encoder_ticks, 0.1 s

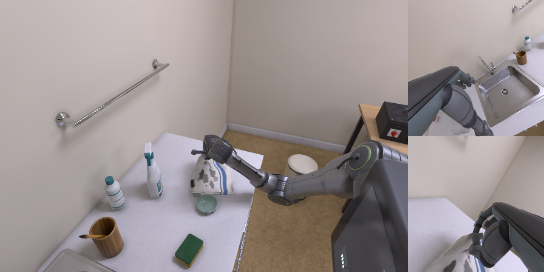R joints 21 25 114 -26 -104 61, 634 -503 109, 28 -24 -93, 33 -88 33, 0, tips 21 44 127, 25 61 130, 8 53 75, -12 51 67, -26 49 60. L joints 23 135 124 119 -54 37, 443 406 511, 0 0 -100, -100 0 0, 114, tips 18 13 147, 25 -124 148, 5 -124 149, -15 -125 145, -33 -123 122. Torso joints 818. Camera 334 266 822, 30 -75 -59, -93 -37 -1
2291,2327,3341,1755,865,2746,0,21,44,127,25,61,130,8,53,75,-12,51,67,-26,49,60,2304,3589,3457,3401,1429,2470,114,18,13,147,25,-124,148,5,-124,149,-15,-125,145,-33,-123,122,818

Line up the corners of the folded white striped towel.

2299,2335,3326,1771,861,2748,0,22,53,124,25,52,124,7,53,75,-12,51,67,-25,49,60,2304,3590,3457,3401,1429,2470,114,18,13,147,25,-124,148,5,-124,149,-15,-125,145,-33,-123,122,818
